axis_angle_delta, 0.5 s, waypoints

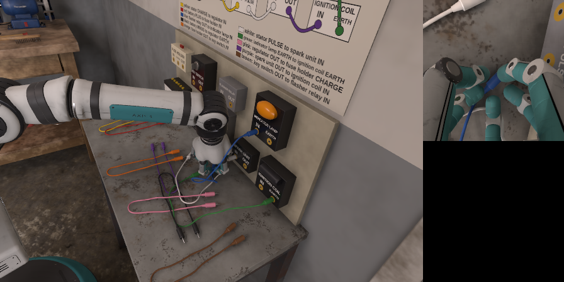R 659 -307 28, 30 21 -93, 53 -85 -2, 25, tips 0 -21 146, 20 -7 146, 12 16 146, -12 16 145, -18 -6 146. Base. Camera 216 -711 553, 59 55 -59, 71 -70 5

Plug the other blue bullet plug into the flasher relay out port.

position: 0.0 0.0 -1.0; rotation: 0.78 0.49 -0.40 1.1; gripper: 1.6; thumb: 0.0 0.3 0.0; index: -0.4 0.2 -0.1; middle: -0.2 -0.3 -0.1; ring: 0.3 -0.3 -0.1; little: 0.3 0.1 -0.1
base: 0.0 0.0 0.0
